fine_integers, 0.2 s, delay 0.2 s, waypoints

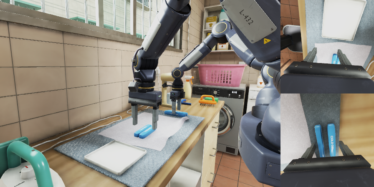R 516 -277 33, -1 0 -100, -1 -100 0, 80. L 476 187 94, 0 0 -100, 100 0 0, 70. Base. Camera 187 697 305, 51 -84 -17, -86 -52 1
51582,-27727,3277,31393,-210,-109,8005,47566,18746,9400,22149,22242,-3,7037,0,0,0

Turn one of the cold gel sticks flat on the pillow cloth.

51623,-28823,3285,31397,25,-107,8005,47582,18804,9347,22121,22237,-105,7037,-39,-3,-1
